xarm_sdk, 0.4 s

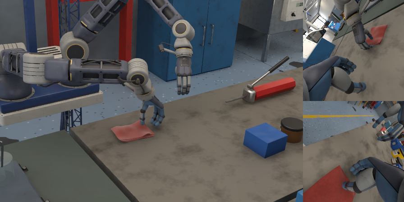R 724 175 929, 0 -21 -98, -2 98 -21, 33, tips 12 16 105, 17 62 106, 4 62 105, -10 62 102. L 680 341 1002, 0 0 -100, -87 50 0, 44, tips 12 -11 104, 18 -68 105, 3 -67 105, -10 -68 102. Camera 1867 -621 1720, -73 51 -45, 55 83 5
right.set_servo_cartesian([723.7, 175.0, 928.6, -167.7, -0.1, -178.9])
right.set_gripper_position(348)
right.move_thumb(12.3, 16.4, 104.8)
right.move_index(17.4, 61.9, 105.5)
right.move_middle(3.6, 62.2, 105.5)
right.move_ring(-10.4, 61.8, 102.4)
left.set_servo_cartesian([679.9, 340.5, 1002.5, -180.0, 0.1, -119.8])
left.set_gripper_position(464)
left.move_thumb(12.4, -11.0, 104.4)
left.move_index(17.8, -67.9, 104.9)
left.move_middle(3.4, -67.4, 105.1)
left.move_ring(-10.3, -68.1, 102.2)

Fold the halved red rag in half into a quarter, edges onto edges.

right.set_servo_cartesian([723.9, 209.6, 932.5, -181.8, -0.1, -178.9])
right.set_gripper_position(464)
right.move_thumb(12.4, 10.8, 104.6)
right.move_index(17.8, 67.5, 105.1)
right.move_middle(3.6, 67.8, 105.2)
right.move_ring(-10.7, 67.7, 102.4)
left.set_servo_cartesian([679.9, 340.6, 1002.2, -180.0, 0.1, -119.9])
left.set_gripper_position(467)
left.move_thumb(12.6, -11.3, 104.4)
left.move_index(17.8, -68.0, 104.9)
left.move_middle(3.5, -67.5, 104.9)
left.move_ring(-10.3, -68.2, 102.1)
